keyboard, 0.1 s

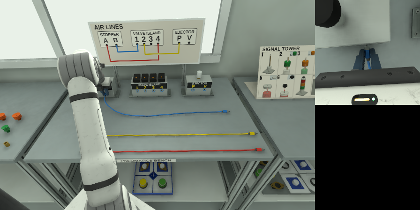R -335 590 831, 0 96 30, 100 0 -1, 13. Base. Camera 648, -2 64 77, 100 4 0

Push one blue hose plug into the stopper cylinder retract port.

> w2 x13
